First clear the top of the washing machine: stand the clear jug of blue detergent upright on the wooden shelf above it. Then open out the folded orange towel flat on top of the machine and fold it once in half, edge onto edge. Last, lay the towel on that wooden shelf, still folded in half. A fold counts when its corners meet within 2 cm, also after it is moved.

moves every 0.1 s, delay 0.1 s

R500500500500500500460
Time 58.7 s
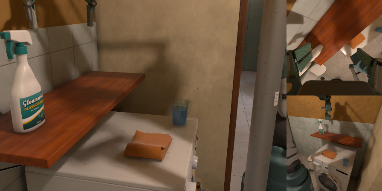C516 R439510482500600500586500550164e598435450

R505504504500498500460
R514509511500496500460
R524515519500493500500
R531520525500491500469
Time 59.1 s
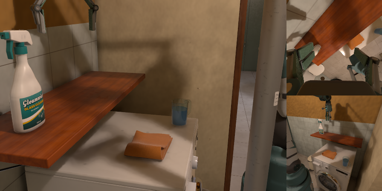C516 R443513486500600500584500554140e600435450

R535523528500489500500
R537524529501489499500
R537524530501489499500
R537524530501489499500
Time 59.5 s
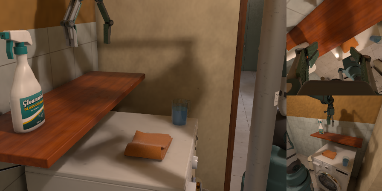C516 R459524498499600499574502567124e611435447

R537524530502489499500
R537524529502489498500
R537524529502489498500
R537524530502489498500
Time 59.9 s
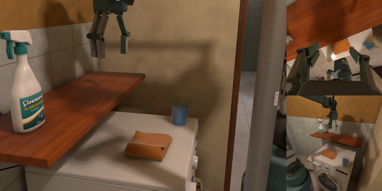C516 R475535511499600499561502579120e619435443

R537524530502489498500
R536525530502488498500
R537524529502488499500
R537524530502489499500
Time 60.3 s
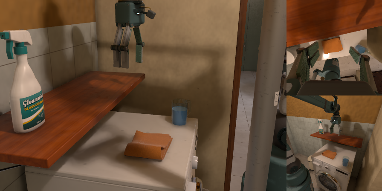C516 R489544522499600499548502588120e624436439

R537524530502489498500
R536524530502489498500
R537524530502489498500
R537524530502489498500
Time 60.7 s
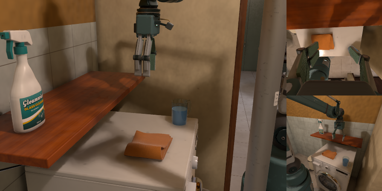C516 R508556536498600499530502595120e625436435

R537524529502489498500
R537524530502489497500
R537524530502489497500
R536524530502489498500
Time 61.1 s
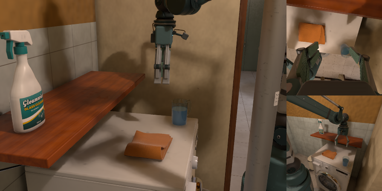C516 R524567549498600499513502599120e621436434

R536524529502489498500
R535523529502489498500
R530519524502491497500
R522514519502494497500
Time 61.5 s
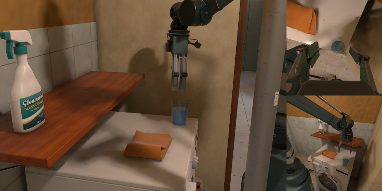C516 R540578561498600499496501600120e616435438

R513508511501496498500
R505503505
R500501501501500498500
hold
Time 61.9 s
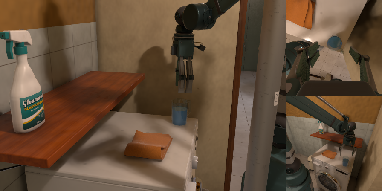C516 R545581565498600499491501600120e614435441

hold
R499505500
R498515500
R496525500
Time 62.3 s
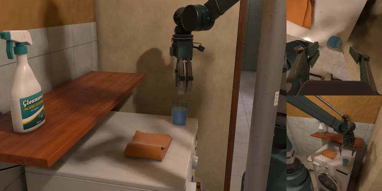C516 R544583565500600500491500600120e613435442

R495532499
R496534499
R498533500
R499531500
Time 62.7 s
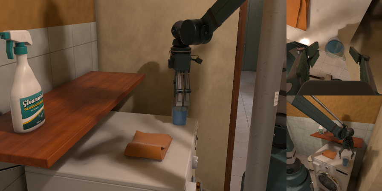C516 R543597565500600500491500600120e609435450

R499530500
R500526499
R500521500
R500513500
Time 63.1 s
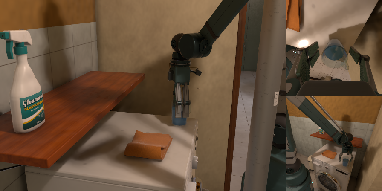C516 R542610565500600500491500600120e603435460

hold
hold
hold
R500500500500500500460
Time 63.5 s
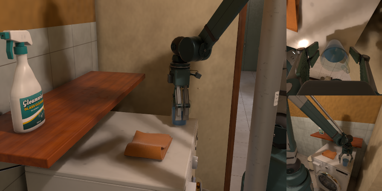C516 R542612565500600500491500600120e601436463

R500500500500500500460
R500500500500500500460
hold
R500500500500500500460
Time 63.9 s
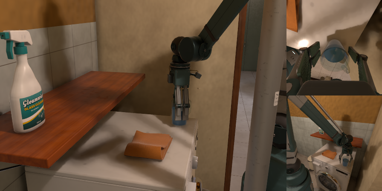C516 R542612565500600500491500600102e601436463

R500500500500500500460
R500500500500500500460
R500500500500500500460
R500500499500500500460
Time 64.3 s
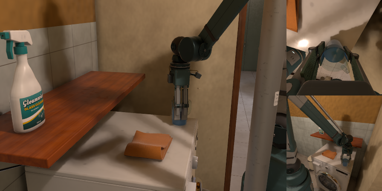C516 R542612565500600500491500600073e601436463

R500500500500500500490
R500500500500500500490
R500500500500500500490
hold
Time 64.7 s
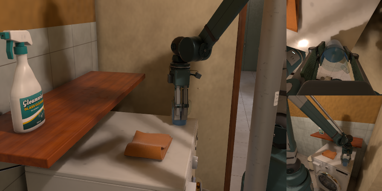C516 R542612565500600500491500600072e601436463

hold
hold
hold
hold
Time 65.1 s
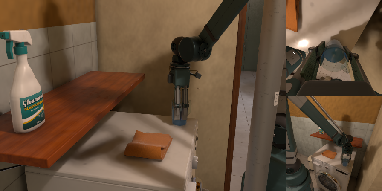C516 R542612565500600500491500600072e601436463

R500489500
R499477501
R497469502
R494464504
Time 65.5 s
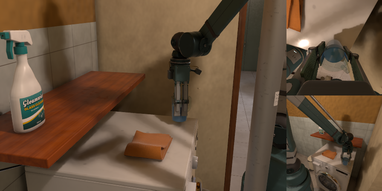C516 R542606565500600499491501600072e603435459

R488459506
R483457510
R480456513
R479456513
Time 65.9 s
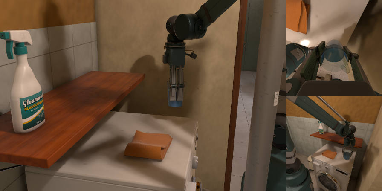C516 R537590568501600500491500600072e607435452

R478457512
R477457513
R477457514
R475459514
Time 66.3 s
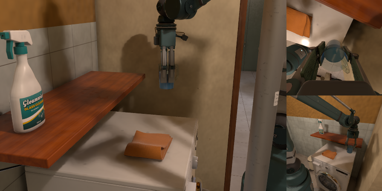C516 R526568575501600499491501600072e608435451

R469465514
R462473516
R457483516
R454492515
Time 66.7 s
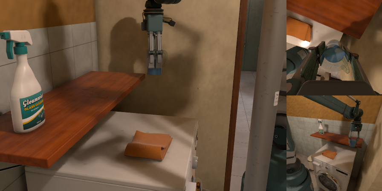C516 R511555581501600499491501600072e604435456

R452498515
R452500515
R452501515
R454501515
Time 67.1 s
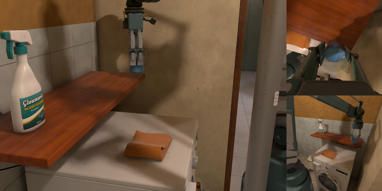C516 R493554587501600499491501600072e592437469

R460503512
R470505509
R481509506
R491511503
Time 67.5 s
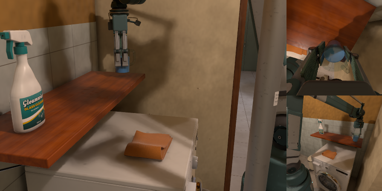C516 R474556593501600499491501600072e581441479

R497512501
R500511500
R500506500
hold
